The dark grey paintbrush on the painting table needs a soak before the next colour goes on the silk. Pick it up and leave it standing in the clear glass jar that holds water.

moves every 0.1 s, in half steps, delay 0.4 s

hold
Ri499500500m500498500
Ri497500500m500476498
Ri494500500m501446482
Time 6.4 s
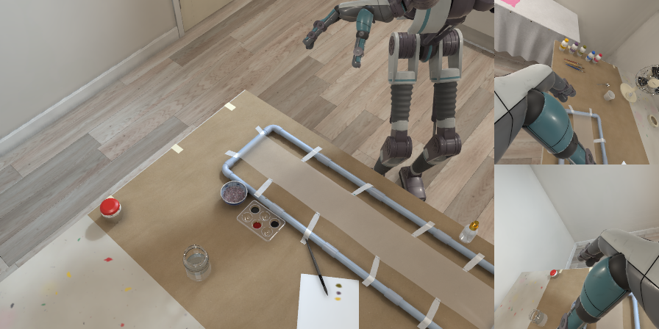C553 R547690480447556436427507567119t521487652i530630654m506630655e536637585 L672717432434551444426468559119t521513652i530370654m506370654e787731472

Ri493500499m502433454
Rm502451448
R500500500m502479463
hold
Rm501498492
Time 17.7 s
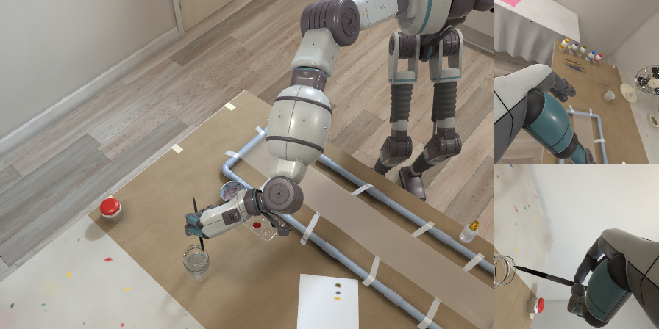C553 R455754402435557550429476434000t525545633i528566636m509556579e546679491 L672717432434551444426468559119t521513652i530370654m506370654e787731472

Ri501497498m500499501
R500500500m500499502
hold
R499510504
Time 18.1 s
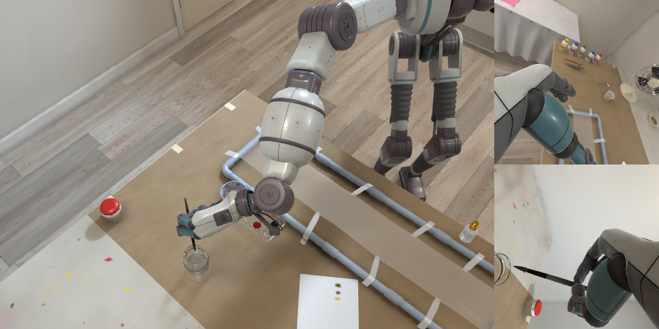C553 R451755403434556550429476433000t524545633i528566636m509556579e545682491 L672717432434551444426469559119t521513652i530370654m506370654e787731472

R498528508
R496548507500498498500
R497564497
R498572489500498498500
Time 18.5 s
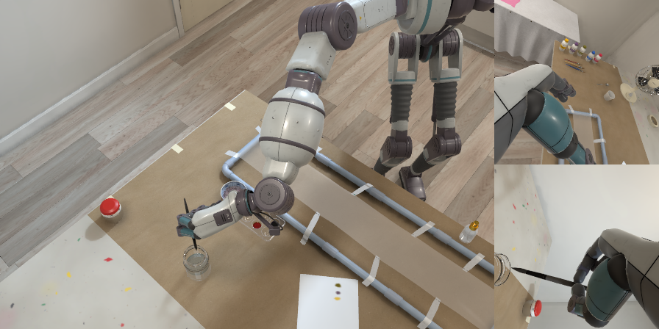C553 R451755403434556549430476433000t524544633i528566636m509555581e545682492 L672717432434551444426469559119t521513652i530370654m506370654e787731472

R502578484
R501572486e506558477
R503564488m500500501
R499552494
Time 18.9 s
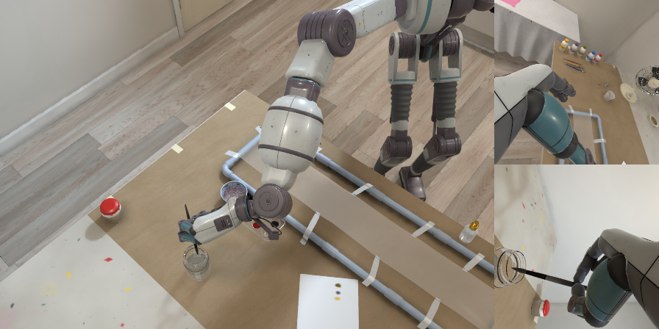C553 R451765403434557549430477433000t524544633i528566636m509555581e544686490 L672717432434551444426469559119t521513652i530370654m506370654e787731472

R502540492
R501530494500500500500
R501524496
R500516498
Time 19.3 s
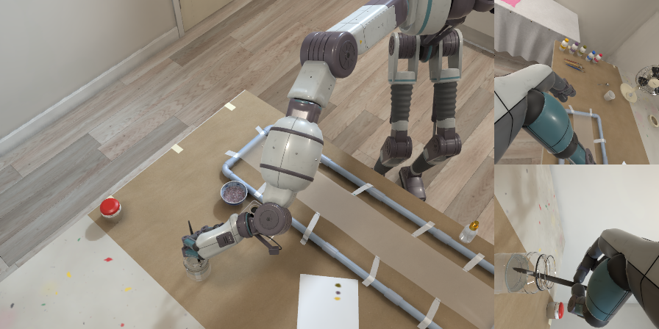C553 R451780400434557549430477432000t524544633i528566636m509555581e546698485 L672717432434551444426469559119t521513652i530370654m506370654e787731472

hold
hold
R500498500
hold
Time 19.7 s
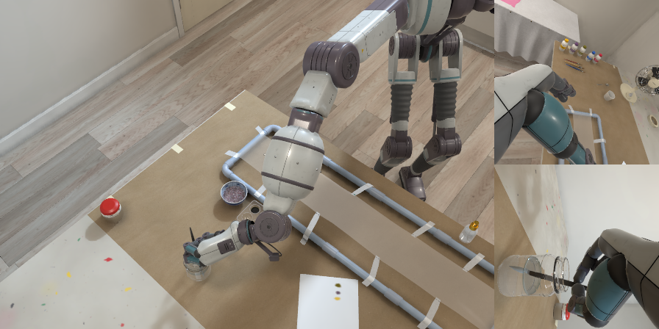C553 R451786399434557549430477432000t524544633i528566636m509555582e548704482 L672717432434551444426469559119t521513652i530370654m506370654e787731472

Rt500501500i500498499
R500500498t501500500i500499500
Rt500499500i500501500
Rt500499500
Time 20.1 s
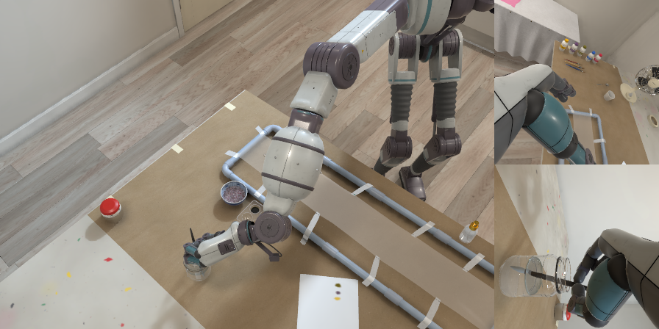C553 R451786399434557549430477432000t524544633i528566636m509555582e548704482 L672717432434551444426469559119t521513652i530370654m506370654e787731472

Rt500498500i500502500
Rt500497500i500505500m500499503
R504498499t500494500i499509500m500499506
R510492494t499491501i498511500m500500507
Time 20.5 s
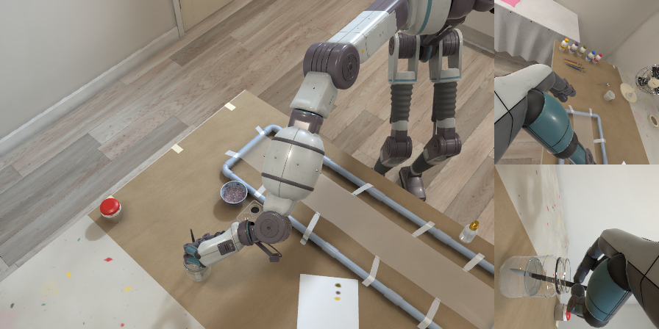C553 R451786399434557549430477432000t525544633i528566636m509555582e548704482 L672717432434551444426469559119t521513652i530370654m506370654e787731472

R517482488t500490501i498512499m500500507
R525474481t500490501i498511500m500500505
R530466476t500490500i498511500
R535458473t500492501i499508500m500500502
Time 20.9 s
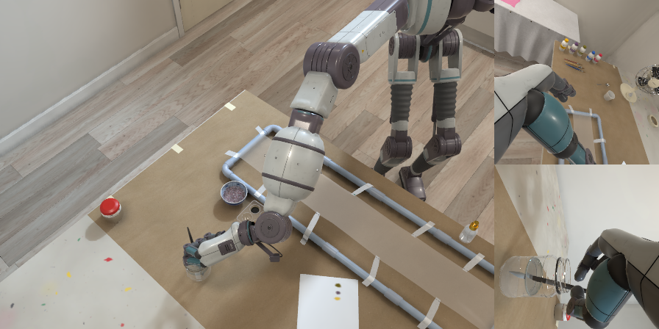C553 R452786399434557549430477432005t525539633i527573636m509554586e548704482 L672717432434551444426469559119t521513652i530370654m506370654e787731472

R538448470t500496499e511476496
R540440470t500500499e499480504
R532440477
R525444483
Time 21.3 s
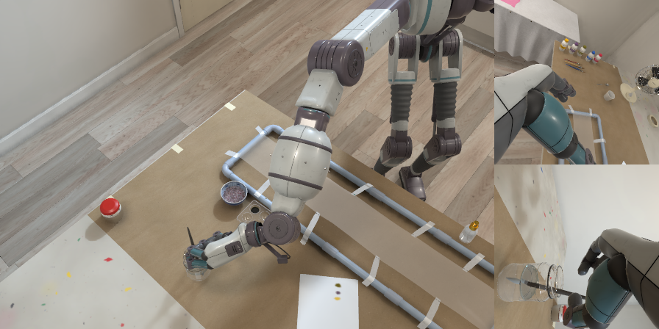C553 R457780395434557549430477432024t524527634i525588635m509554592e551701481 L672717432434551444426469559119t521513652i530370654m506370654e787731472

R518446484e506476501
R515456487e496488507
R510462492e491492510
R505470495
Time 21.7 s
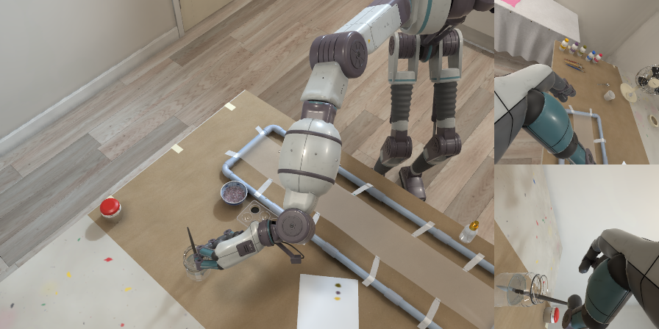C553 R465768389434557549430477432027t524525633i525591635m509554593e552696481 L672717432434551444426468559119t521513652i530370654m506370654e787731472

R502480499
hold
R500498500
hold
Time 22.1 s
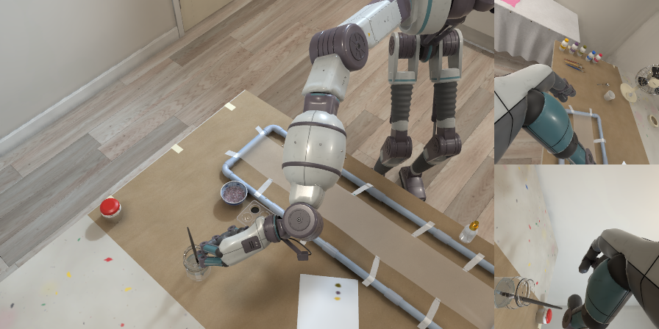C553 R468759387434557549430477432027t524525633i525591635m509554593e551692482 L672717432434551444426468559119t521513652i530370654m506370654e787731472

R500500500
hold
hold
hold
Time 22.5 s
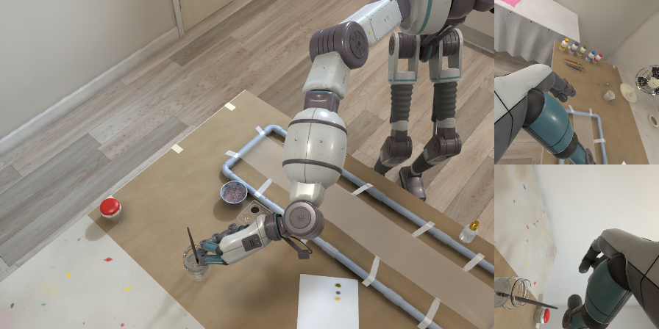C553 R468757387434557549430477432027t524525633i525591635m509554593e551691482 L672717432434551444426468559119t521513652i530370654m506370654e787731472

hold
hold
hold
hold
hold
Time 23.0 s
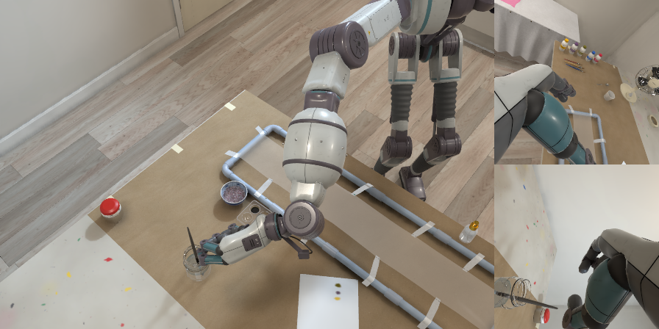C553 R468757387434557549430477433027t524525633i525591635m509554593e551691482 L672717432434551444426469559119t521513652i530370654m506370654e787731472

hold
hold
hold
hold
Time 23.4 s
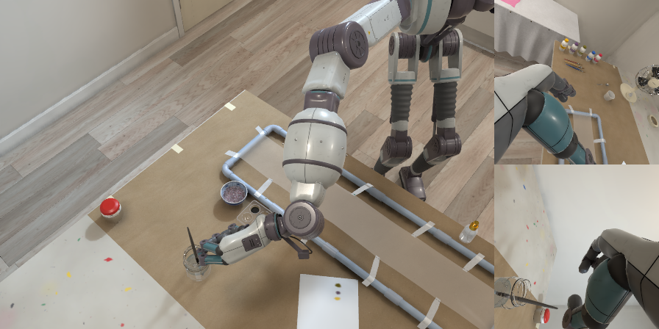C553 R468757387434557549430477433027t524525633i525591635m509554593e551691482 L672717432434551444426469559119t521513652i530370654m506370654e787731472

hold
hold
hold
hold
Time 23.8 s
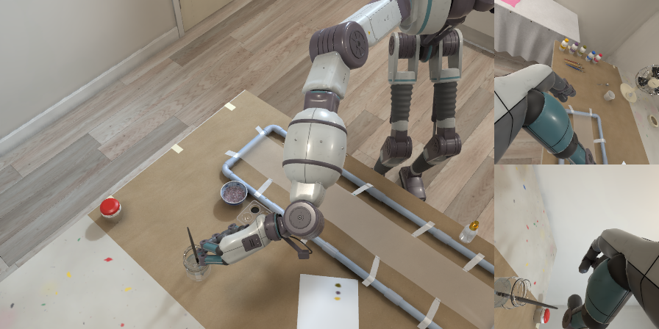C553 R468757387434557549430477433027t524525633i525591635m509554593e551691482 L672717432434551444426469559119t521513652i530370654m506370654e787731472

done
